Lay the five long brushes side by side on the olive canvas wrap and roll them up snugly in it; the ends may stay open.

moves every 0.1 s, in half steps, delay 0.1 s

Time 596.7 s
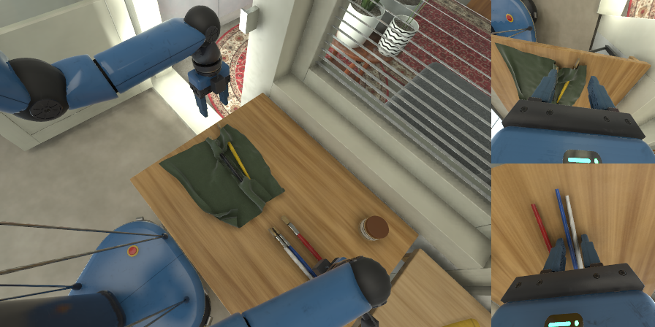C563 R559667253500600500423500436032e486593227 L491643366509599489577500564060e422589324

R495514507502500501500 L493544495
R493512512 L492544493
R490512515 L493544491498500499494
R485512522501500503500 L495546491
R482514529 L494546493499500497493
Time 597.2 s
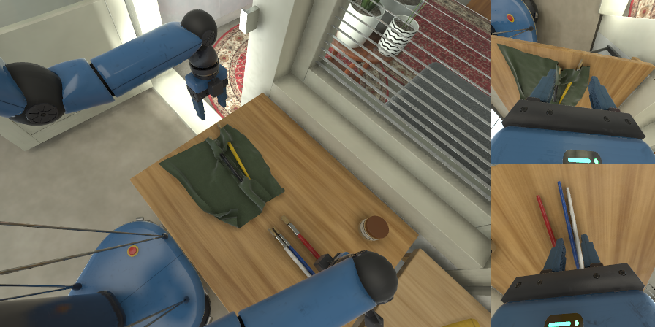C563 R557660255500600501423500436032e484594226 L490644365509599488577500564063e421590323

R480516535504500501500 L493548491
R475518542503500503504 L491548490498500499496
R470520548503500503500 L491548490
R467522556505500504500 L493548491498500499500
R461526560505500504500 L494550489499500497500
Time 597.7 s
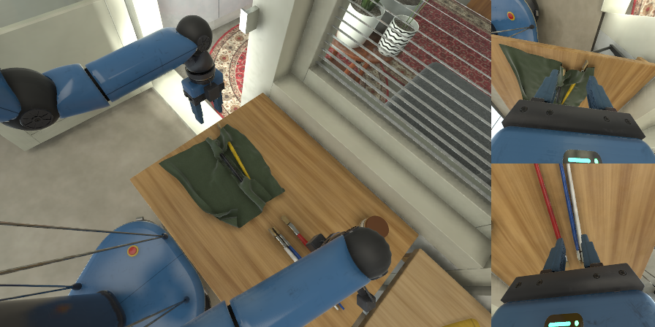C563 R551654266497600503423500436032e481594228 L488646362510599487577500564055e418591321

R461526566505500504503 L494550489499500497500
R458530569505500504500 L495548491
R458534569505500504500 L497548492498500499497
R457540567507500505500 L495550491
R457542565507500505500 L495550491498500499506
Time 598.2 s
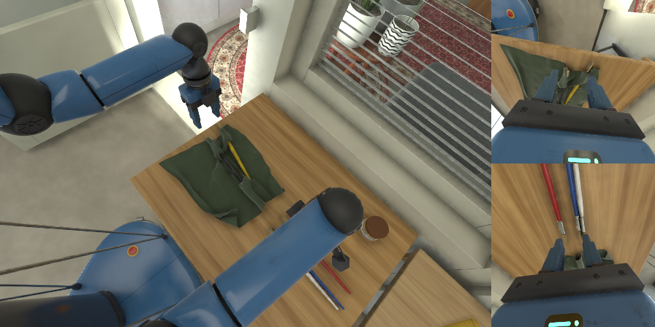C563 R540651284494600507423500436036e479594232 L486649360512598486577500564055e416592320

R460544564505500504503 L497548492
R461544560505500504504 L496548494499500497500
R464544553505500504500 L496548494
R469544546505500504500 L498546495498500499500
R475546537 L498546495
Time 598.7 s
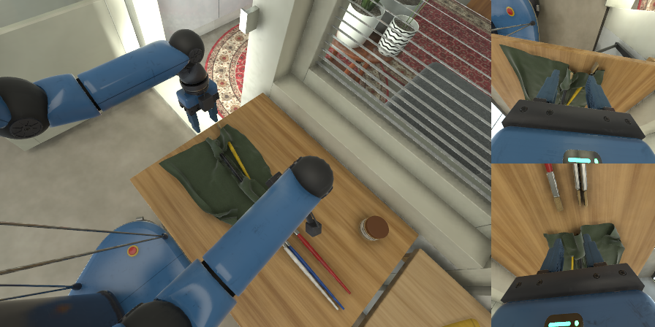C563 R529652301490599512423500436039e479593237 L485652358513598485577500564051e414593318

R481546531504500501500 L499544497
R491544518 L499542497
R498540506502500501504
R500538500500500500500
hold
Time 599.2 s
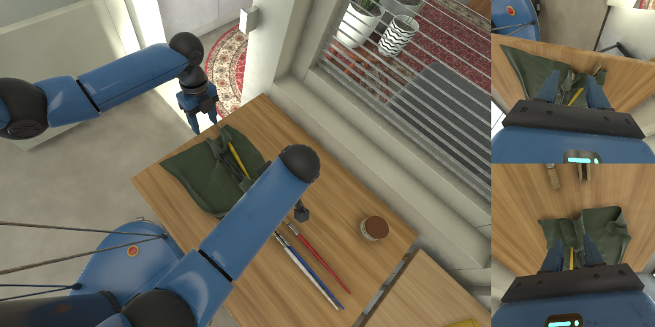C563 R525653307489598514423500436039e479593240 L485653357513598484577500564051e414593318

hold
R500540500500500500504
R500540500500500500497
hold
hold
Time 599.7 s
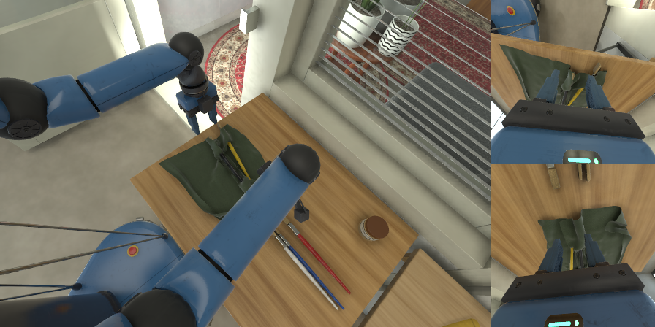C563 R525653307489598514423500436041e479593240 L485653357513598484577500564051e414593318

R499540513501502498500 L501538503500502500503
R498540527500504494500 L503538508500504500497
R497540540500504489500 L504540512500504500500
R497542546501504487497 L506540513500504500493
R497542552501504487507 L507540516500506500500
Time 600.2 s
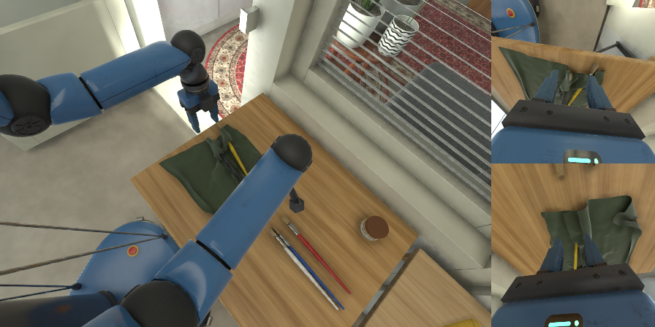C563 R525654314495599514422505438037e479592242 L486653359513598484579500562053e415592319

R496542554499506487500 L507540516500506500500
R496544554499506487500 L508538518500506500500
R494546554501506487497 L508540518500508500497
R495548552501506487507 L508542518501508498507
R495550545500506489500 L507542516500506500500
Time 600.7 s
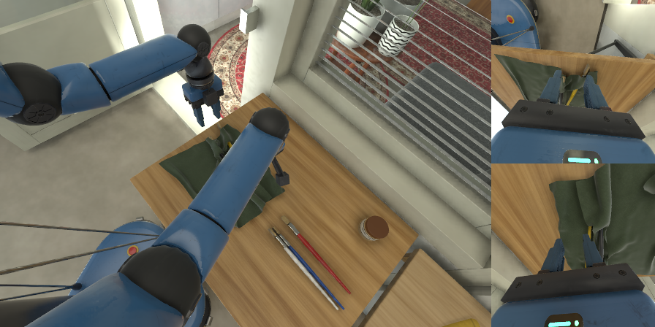C563 R524655329508599513419514442037e480588252 L488653364512598483583500556044e419590323

R495552539499504491500 L508540514500506500500
R496554533499504491500 L508540514500508500500
R497556525 L506542511500508500500
R499556519500502496500 L506542511500506500496
R499554514 L505542510500504500500
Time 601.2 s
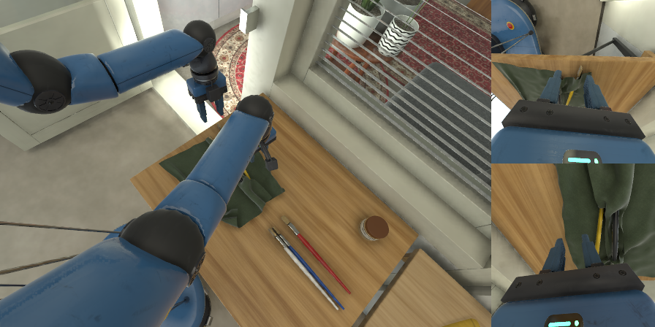C563 R523659338515598512419519445034e481583262 L490653367510598482586500551044e423587327

R498552510501500498503 L503540510502504501500
R500550506501500498500 L502540507502504501506
R499548504500500500495 L503540503
R499544502500500500500 L501540503
hold
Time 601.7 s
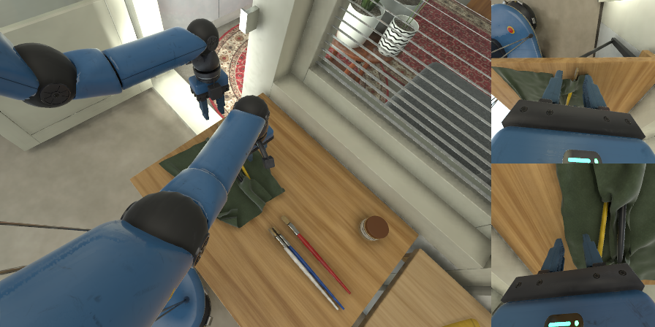C563 R523662340517598512419520446036e482579267 L491654369510598482588500548040e425586329

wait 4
R500538500
Re498514495 Le498510499
R498538499e495528490 L500538500e496522499
Re494538487 Le495530496
R500538500e494540487 Le495534496
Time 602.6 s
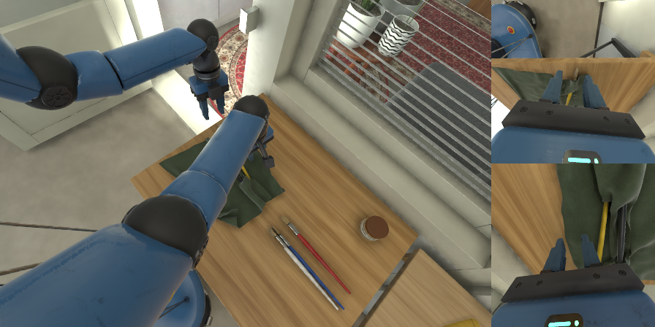C563 R523662340517598512419521446032e481582266 L491654370510598482588500548040e425588329

Re495544490 Le495538496
Re495544490 L501538498498502499500e496538499
Re497540492 Le498536499
R500540500e498534495 L500540500500500500500e498532499
R500540500e499526497 Le498524499
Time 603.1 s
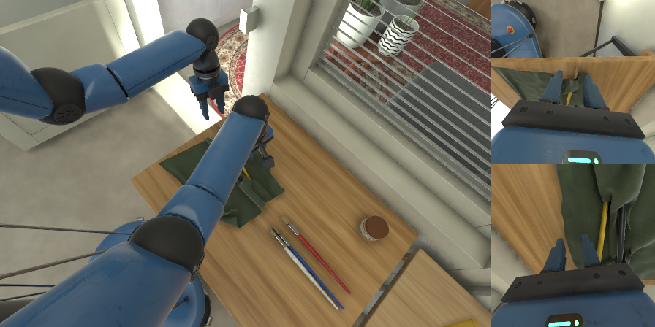C563 R523662340517598512419521446032e480594263 L491654369510598481588500547040e424598329

hold
Re500508500 L500540500e500506500
hold
hold
hold
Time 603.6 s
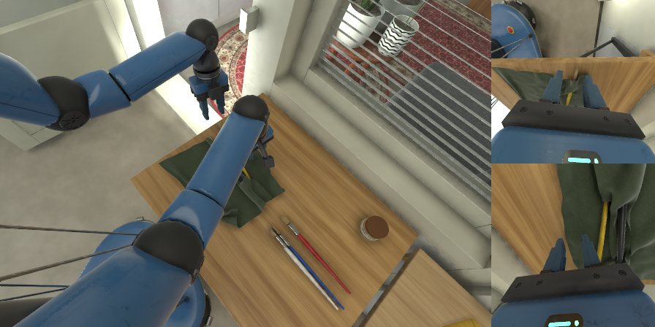C563 R523662340517598512419521446032e480598262 L491654369510598482588500548040e424602328

hold
R499544497496502505503
R499546497492504510497
R498546499490504513500
R498546499489504517496
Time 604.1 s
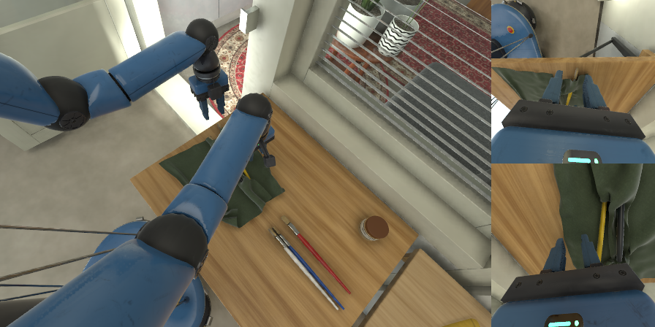C563 R522663340512599508417515446032e481596264 L491654369510598482588500548040e424602328

R500548500492504516506
R499550502493502512500
R499552502494500509500
R501550503498500506500
R501550498
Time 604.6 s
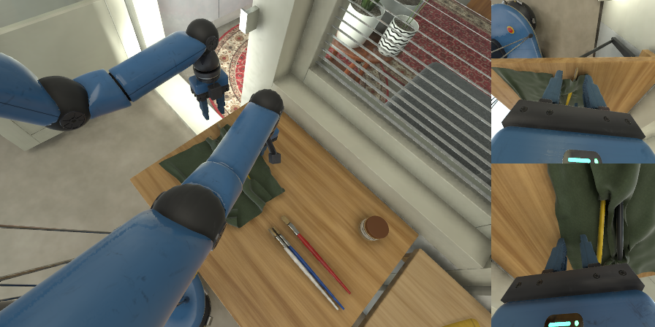C563 R522666341501600501415501448028e487588273 L491654369510598482588500548040e424602328

R501548498
hold
R500540500
hold
hold
hold
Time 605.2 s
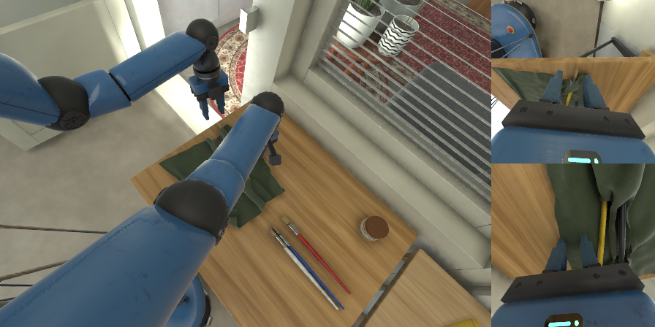C563 R522668340500600501415500448028e488587274 L491654369510598482588500548040e424602328

R500542500
R498544499
R500544500
R500544500
R500544500
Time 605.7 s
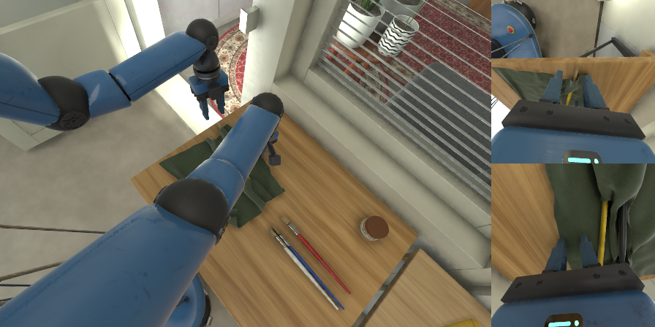C563 R522668340500600501415500448028e488586274 L491654369510598482588500548040e424602328

R500544500499500502490
R500544500499500502490
R500544500500500500490
R499544497498500499490
R497544497500500500491
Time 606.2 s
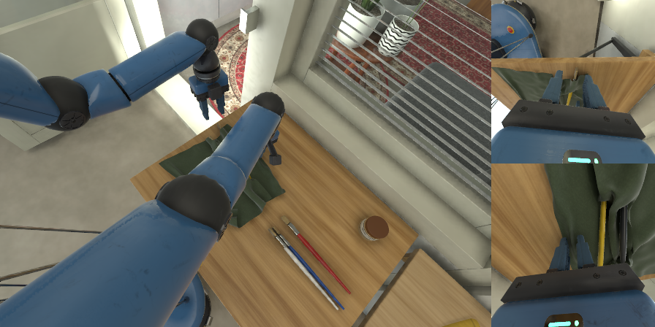C563 R523668341500600500415500448018e489585275 L491654369510598482588500548040e424602328

R497544497500500500491
R499544497500500500492
hold
R499546497
hold
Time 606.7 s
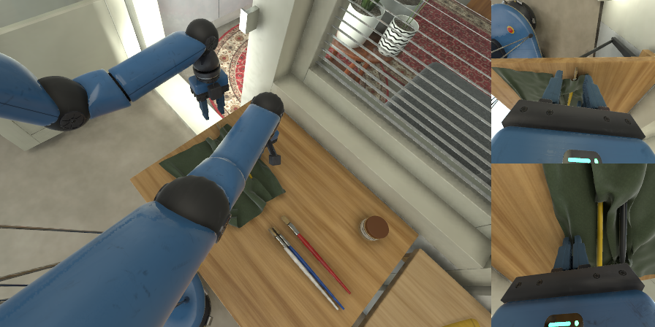C563 R522668341500600501415500448008e488586275 L491654369510598482588500548040e424602329

R499544497
R499544497497500501495
hold
R499546497500500500500
hold
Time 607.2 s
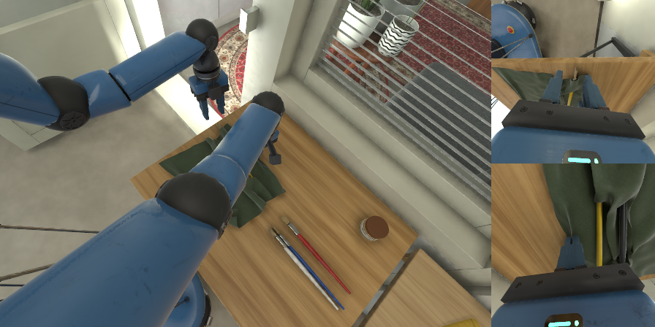C563 R523668341500600500415500448002e489585275 L491654369510598482588500548040e424602328

hold
hold
R497538497
R497532497499500502500
R498524499
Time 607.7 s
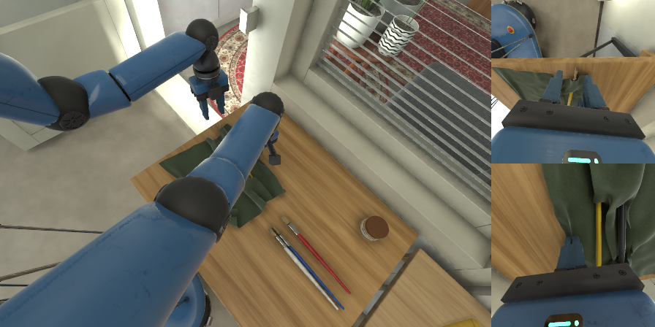C563 R522668340500600500415500448002e488586274 L491654369510598482588500548040e424602328

R500520500
R500520500
R501522498
R501530498
hold
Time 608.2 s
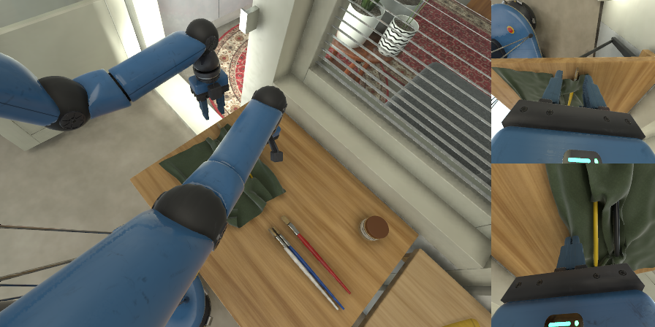C563 R522663340499600500415499448002e487588272 L491654369510598482588500548040e424602328

hold
L503542497506498502493
L507546494511498504484
L509552488512498507500
L511554489514496508478
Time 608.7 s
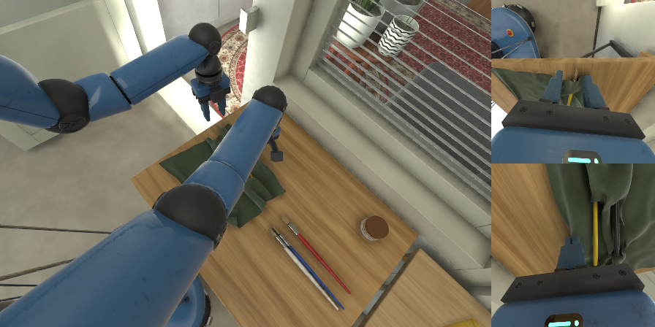C563 R522663340499600500415499448002e487588272 L492655369508599487587500549040e424602327

L508556490514498508500
L506556491512498507494
L507556494510498506500
L506554496507498505500
L504552495504500501500
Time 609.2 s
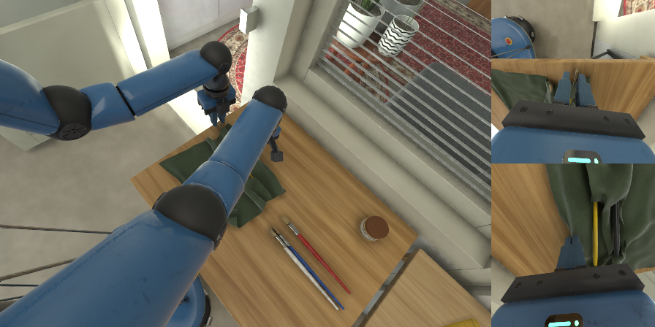C563 R522663340499600500415499448002e487588272 L494660366501600498586500551015e426602324

L501552498504500501500
L501552498
L501548498
hold
hold
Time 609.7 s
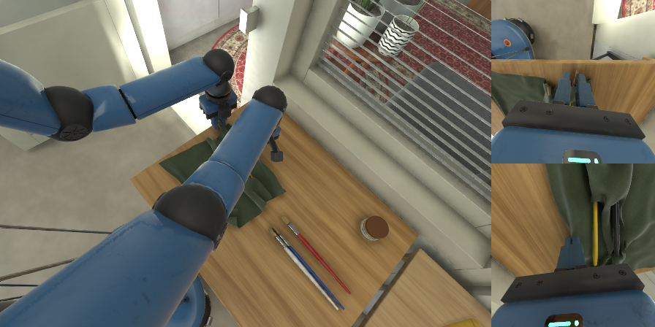C563 R522663340499600500415499448002e487588272 L494663366500600500586500551015e427602323

hold
L503542503
L507546505
L505550504
L502552501
L498554499
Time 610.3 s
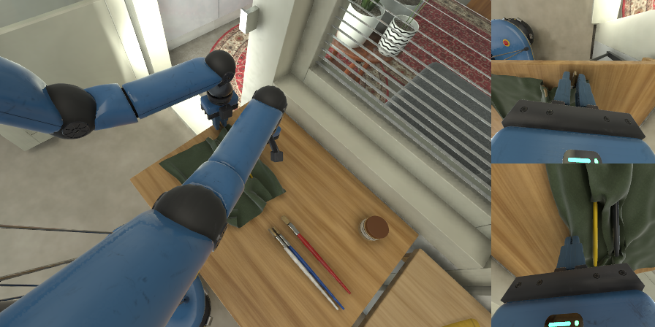C563 R522663340499600500415499448002e487588272 L495664367500600500586500551015e428601324

L498552499
L498548499
L500544500
hold
hold
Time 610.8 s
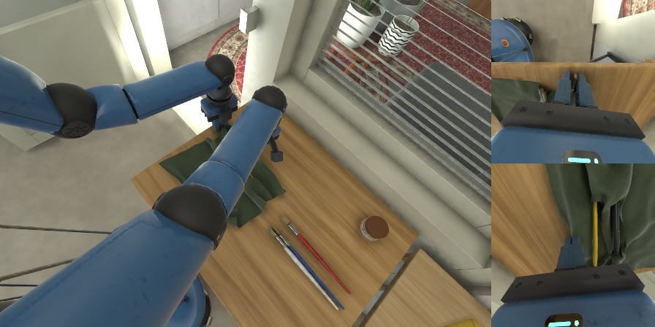C563 R522663340499600500415499448002e487588272 L495667367500600500586500551015e428601324

L500540500500500500484
hold
hold
hold
hold
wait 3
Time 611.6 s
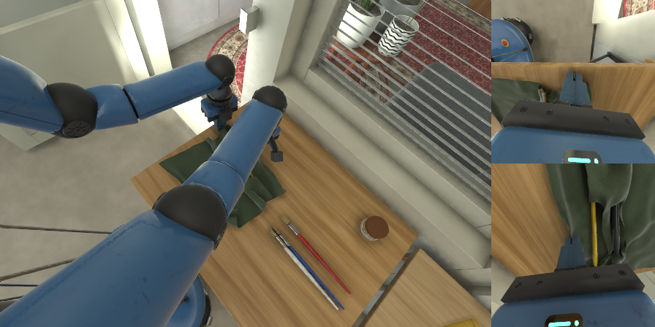C563 R522663340499600500415499448002e487588272 L495667367500600500586500551004e428601324

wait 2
R500538500 L497534501
R500534500 L496532505
R500530500 L495534507
R499530497 L494538509
R499530497 L494540510
R500528500 L492540510
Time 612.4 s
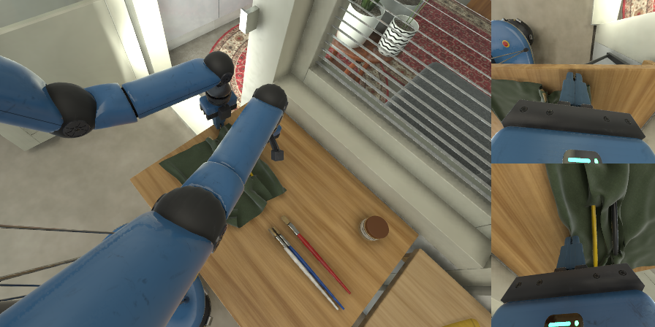C563 R522662340499600500415499448002e487589272 L494666368500600500586500551004e428601325

R500528500 L494538510
R500528500 L494540510
R500528500 L494540510
R500530500 L492540510
R500532500 L492540510
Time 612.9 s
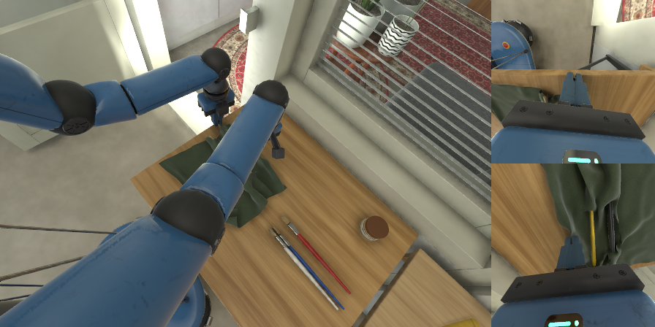C563 R522659340499600500415499448002e487589271 L493666371500600500586500551004e427601326

R501534498 L493542508
L496540505
hold
hold
L500540500
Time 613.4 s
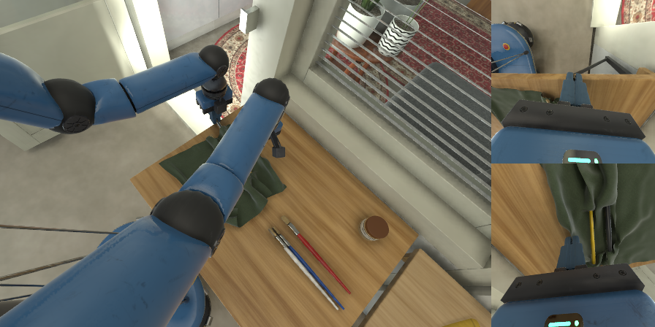C563 R522658340499600500415499448002e487590271 L491666373500600500586500551004e427601327

hold
hold
hold
R500538500
hold
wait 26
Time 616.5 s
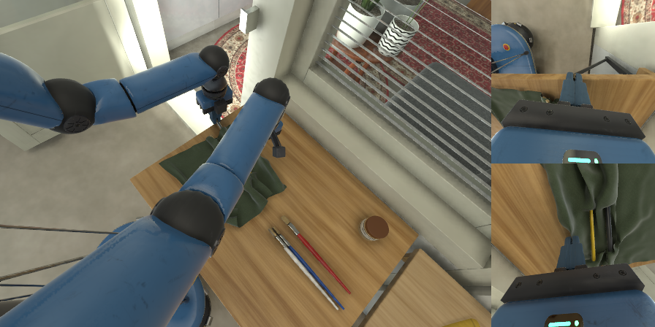C563 R522657340499600500415499448002e487590271 L492666373500600500586500551004e427601327

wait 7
R501540498 L497540503
R501540496 L494540509
R502538494 L494540510
R502538494 L494538510
L494538510
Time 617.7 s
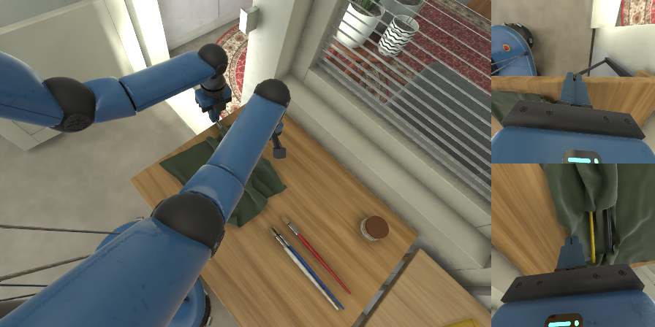C563 R523657339499600500415499448002e487590270 L491666374500600500586500551004e427601327

R503540497 L494540510
R504538495 L494540510
R502538494 L494540510
R502540494 L492540510
R504540495 L491540512
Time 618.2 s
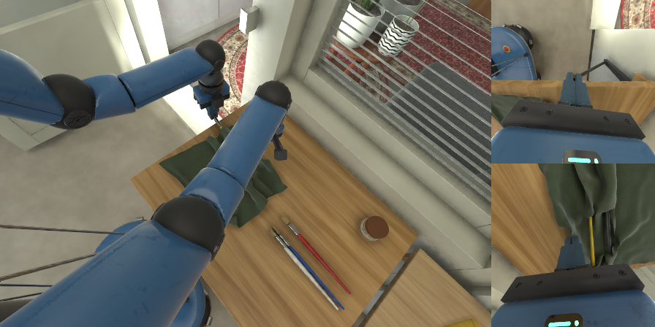C563 R523658338499600500415499448002e487591269 L489666377501600499586500551004e427600329

R504538495 L491540512
L494540510
R503538497
L497540501
hold
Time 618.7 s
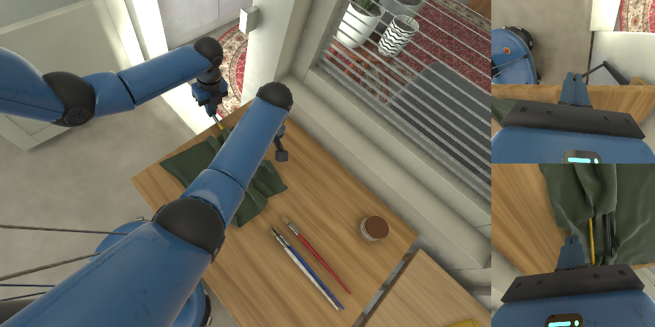C563 R524658338499600500415499448002e487591269 L488666379500600500586500551004e427600330

hold
hold
L497540503
R501538496 L494540509
L494540510
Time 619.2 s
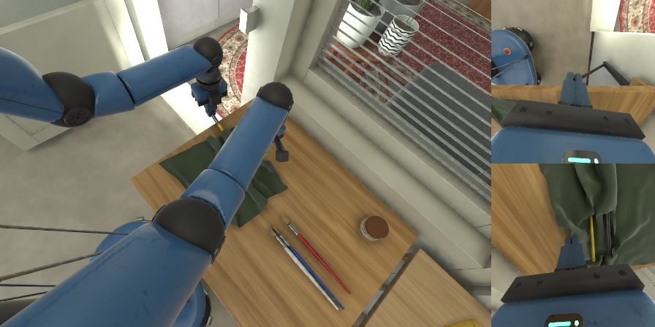C563 R524658338499600500415499448002e487591269 L487666380500600500586500551004e426600330

R502540494 L494538510
R502540494 L492538510
R502540494 L492540510
R503538497 L494540510
R503538497 L494540510
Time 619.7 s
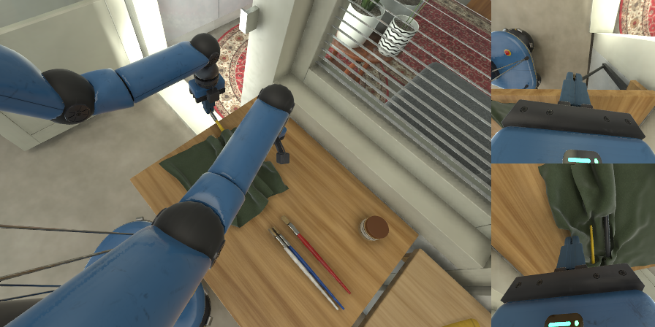C563 R524658336499600500415499448002e487592268 L486666382500600499586500551004e426600331

R503538497 L494540510
R504538495 L494540510
R502538494 L494540509
R501540496 L494540509
R501540498
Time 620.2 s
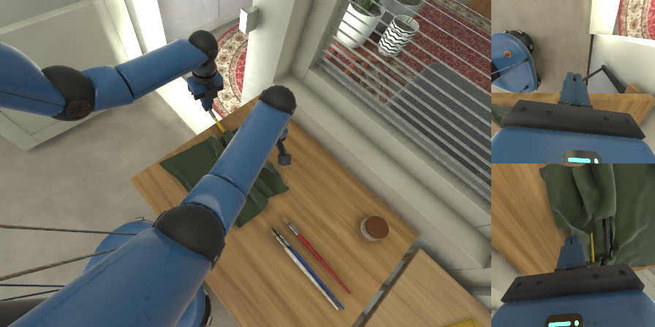C563 R525658335499600500415499448002e487593267 L484666385500600499586500551004e426599332

L497538501
hold
hold
L500540500
hold
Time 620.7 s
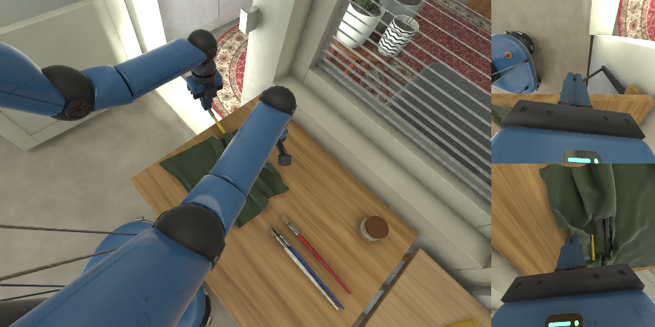C563 R525658335499600500415499448002e487593267 L484666386500600500586500551004e426599332

R501538498 L499538504
R501540496 L495538507
R502540494 L494540510
R504538495 L494540510
R504538495 L494538509
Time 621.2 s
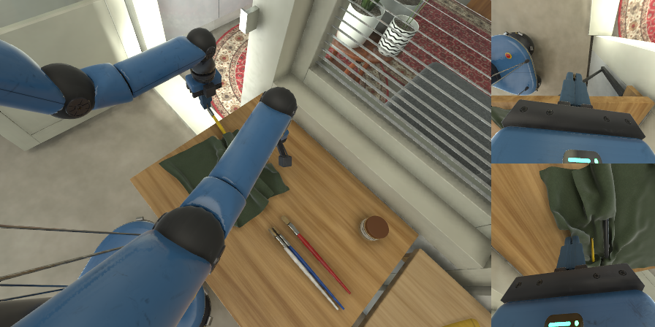C563 R526658334499600500415499448002e487593266 L483666387500600500586500551004e426599333

R502538494 L493538508
R502540494 L492540510502502501500
R502540494 L491540512
R502540494 L493540512
L494540510
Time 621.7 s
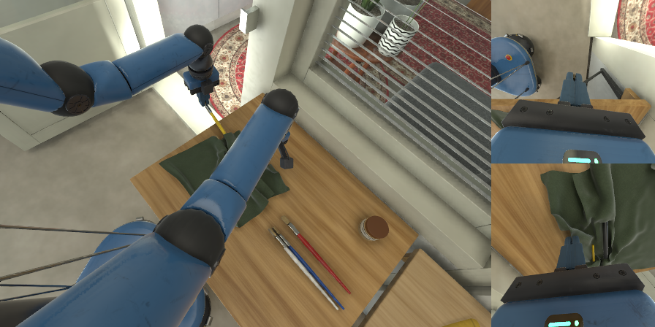C563 R526658333499600500415499448002e487594265 L481666390501600500586500551004e425599335

R504538495 L494540509
L494540509
R503538497 L493540506
hold
hold
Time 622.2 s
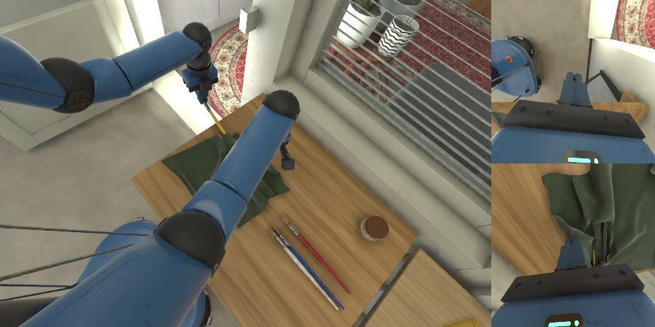C563 R527658333499600500415499448002e487594265 L480666392500600500586500550004e425598336

hold
hold
R501538498 L499540504
R501538496 L494538509
R502540494 L492538510
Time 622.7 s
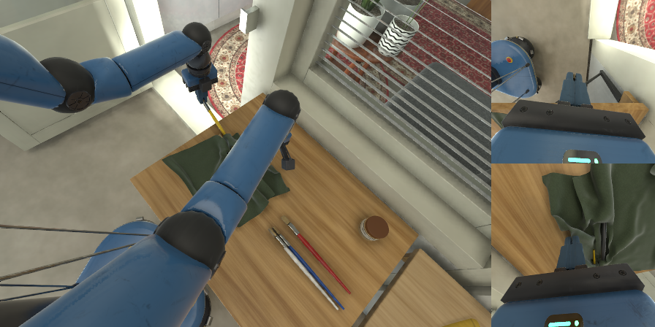C563 R527657332499600500415499448002e487594265 L480666393500600500586500550004e425598336

L494538509
R501540496 L494538509
R502538494 L494538509
L494540509
R500540496 L496540509
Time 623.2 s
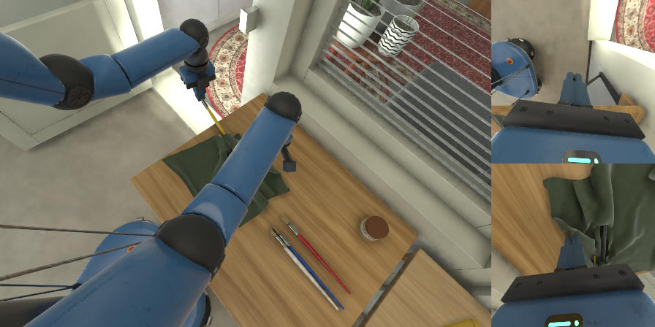C563 R528657331499600500415499448002e487595264 L478666395500600500586500550004e425598337

R501540496 L494540510
R502540494 L494540510
R502538494 L494540509
L494538509
R501540498
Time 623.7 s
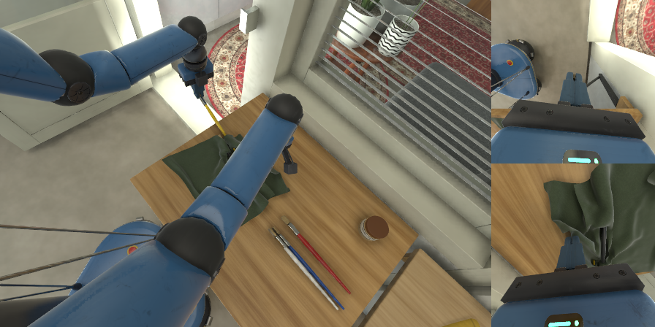C563 R528657330499600500415499448002e487595263 L477666398500600500586500550004e425597339

L499540502
hold
hold
hold
hold
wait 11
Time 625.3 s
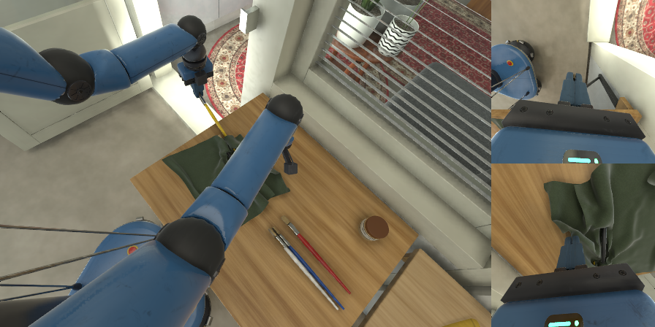C563 R528657330499600500415499448002e487595263 L476666398500600500586500550004e425596339

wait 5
L494538510
L486538520
L483540526
L485540526
L486538525500500500500
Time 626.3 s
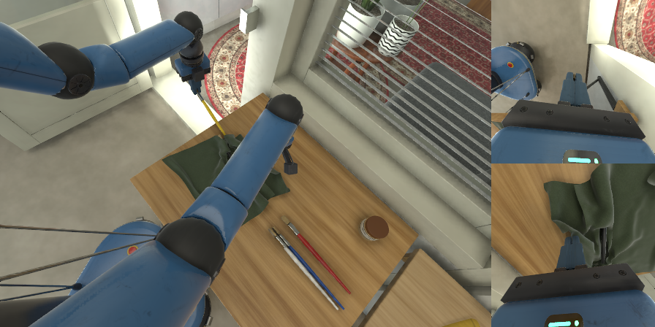C563 R528657330499600500415499448002e487595263 L474666403500600500586500551004e425595342

L484538524
L486538525
L487538523
L487538523
L487538523
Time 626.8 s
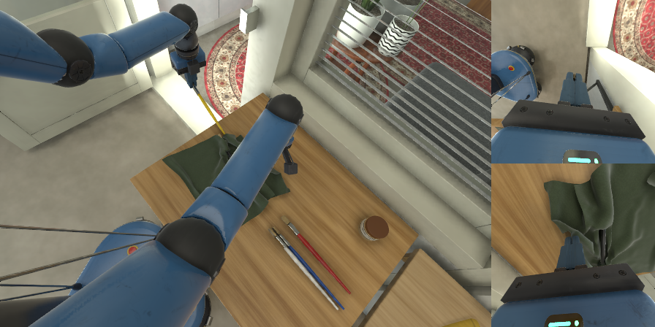C563 R528657330499600500415499448002e487595263 L470666409500600500586500550004e425592347

L487538523
L486538520
L492530516
L497526507
L503516503500498500500
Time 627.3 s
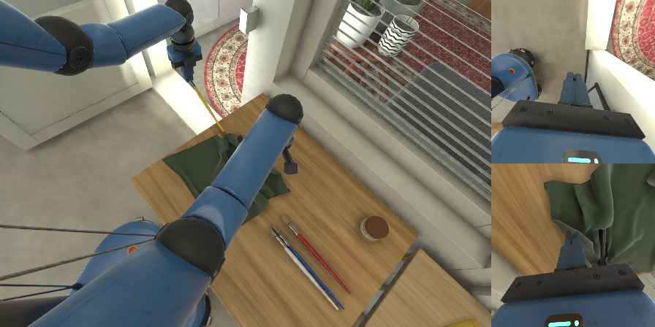C563 R528657330499600500415499448002e487595263 L467665415500600500586500550004e424589351

L507510505500496500500
L505518504
L502532501
hold
hold
hold
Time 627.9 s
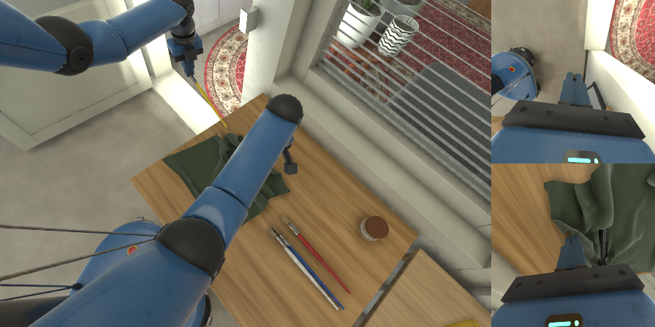C563 R528657330499600500415499448002e487595263 L468660416500600500585500552004e424589351

L510536497501498498500
L519534495502494494500
L530534490505494493500
L536534486505494493500
L540532486506494491500
